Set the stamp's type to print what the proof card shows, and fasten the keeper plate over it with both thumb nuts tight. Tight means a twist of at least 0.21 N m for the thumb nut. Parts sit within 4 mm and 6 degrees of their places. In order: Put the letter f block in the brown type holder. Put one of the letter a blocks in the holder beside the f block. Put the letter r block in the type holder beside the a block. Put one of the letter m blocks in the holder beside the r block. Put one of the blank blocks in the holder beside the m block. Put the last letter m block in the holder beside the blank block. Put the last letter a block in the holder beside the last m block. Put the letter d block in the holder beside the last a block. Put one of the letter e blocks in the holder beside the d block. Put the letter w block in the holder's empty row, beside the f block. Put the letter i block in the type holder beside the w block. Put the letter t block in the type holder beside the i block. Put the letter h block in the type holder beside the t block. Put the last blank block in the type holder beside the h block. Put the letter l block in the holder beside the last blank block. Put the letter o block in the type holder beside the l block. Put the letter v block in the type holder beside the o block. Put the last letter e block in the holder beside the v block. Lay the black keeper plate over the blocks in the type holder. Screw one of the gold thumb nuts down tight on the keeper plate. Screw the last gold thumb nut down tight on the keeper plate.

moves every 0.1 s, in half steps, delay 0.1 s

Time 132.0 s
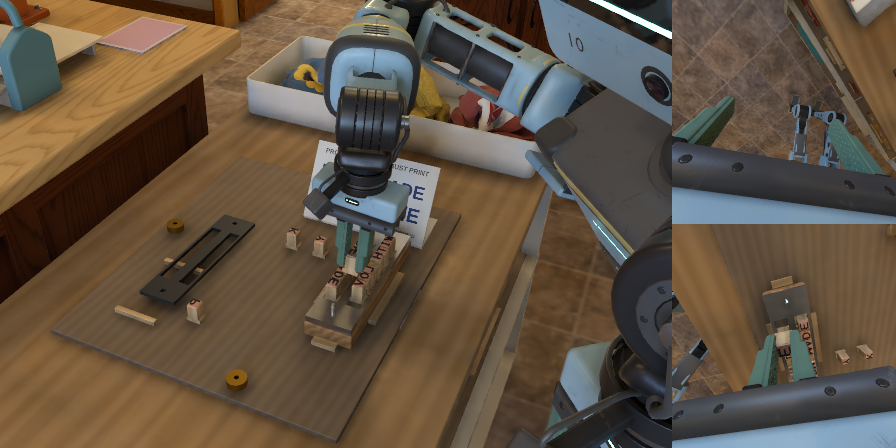C536 R509656436494600503410494542015e524597511 L543605308500600500477500597110e596587266

R501558498
R500532500
hold
hold
R500500500
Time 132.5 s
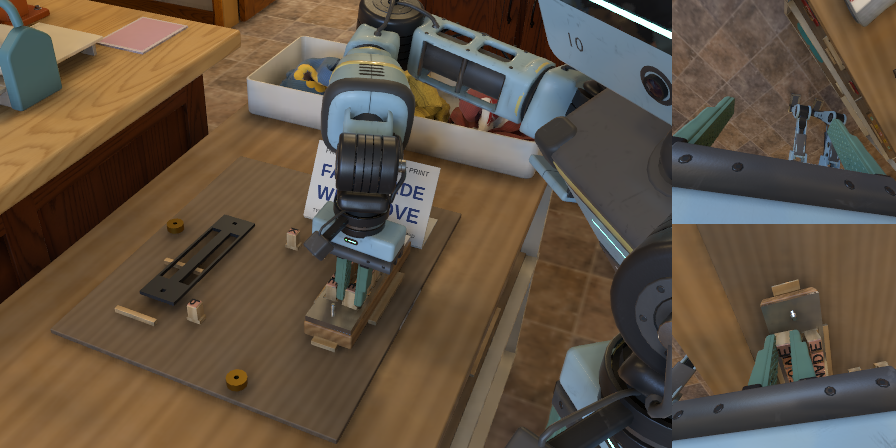C536 R509669436494600503410494542015e522603510 L543605308500600500477500597110e596587266

hold
R501500504
R505502512
R508504515
R505506510
R503504503
